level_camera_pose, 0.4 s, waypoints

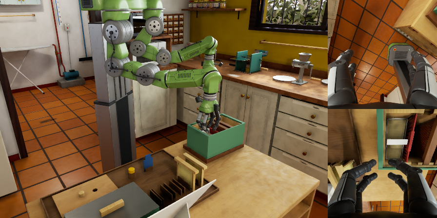R 204 540 1078, 0 100 1, 81 -1 59, 26, tips 19 -21 147, 18 21 146, -18 21 146, -18 -20 146. L 289 469 1631, 0 100 0, -40 0 -92, 126, tips 18 74 147, 18 -74 147, -18 -74 147, -18 74 147. Base. Camera 725, -1 38 93, 100 1 0
R551635520500600501581499559026t500500500i500500500m500500500r500500500 L572617658500600500460500408126t500500500i500500500m500500500r500500500 B500500500

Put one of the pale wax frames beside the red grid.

R531637487500600500580500559026m500500499r500501500
